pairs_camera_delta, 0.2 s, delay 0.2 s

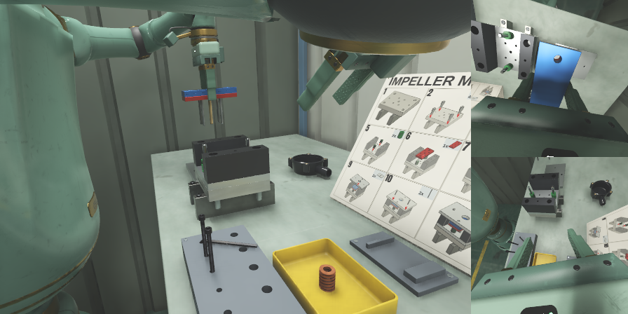R 131 -86 410, -36 55 75, 81 -21 55, 70. L -68 -159 727, 7 96 28, -31 -24 92, 56. Base. Camera 287, -7 -96 -27

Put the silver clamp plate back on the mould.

R: position x=+0 y=+0 z=+0 rotation rx=+0.0 ry=+0.0 rz=-0.1 | L: position x=+13 y=+9 z=-39 rotation rx=+0.0 ry=+0.1 rz=-0.1 grip=-10 | base forward=+0 left=+0 turn_left=+0.0
